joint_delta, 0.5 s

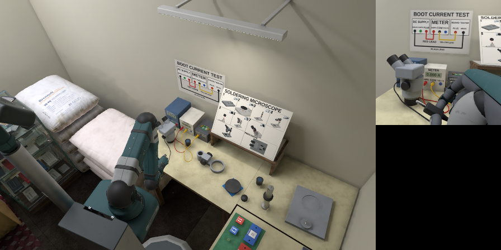R joints -9 73 135 -97 44, 465 102 932, 52 51 -68, 84 -42 33, 0, tips 18 34 106, 19 55 108, 6 45 63. Torso joints 809. Base. Camera -246 -500 2156, 61 33 -72, 38 -92 -9

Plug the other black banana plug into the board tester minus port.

R563508487513641499t504519489i504480486m500500499 B500500500
